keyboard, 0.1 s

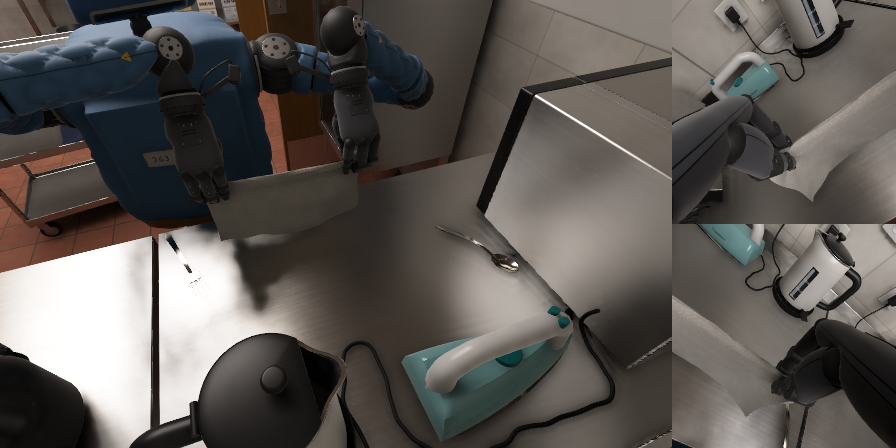R -206 397 457, -3 99 10, 31 10 -94, 0, tips 17 37 124, 24 49 125, 6 47 124, -13 48 121. L 19 396 533, -3 99 10, -32 -10 94, 0, tips 16 -38 124, 24 -51 125, 6 -48 124, -13 -48 121. Camera 553, -1 72 69, 100 1 0

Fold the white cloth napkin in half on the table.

-
